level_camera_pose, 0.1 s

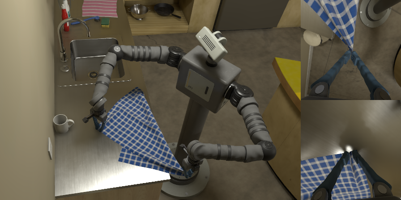R -179 1552 1118, -1 100 0, -80 -1 60, 11. L 334 1516 811, 0 100 0, 91 0 41, 2. Camera 1567, 6 75 66, 100 -8 0
R455888530499600500420499560011 L584879453500600500591500541002

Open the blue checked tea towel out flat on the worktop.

R455889530499600501420499560005 L584879453500600500591500541004
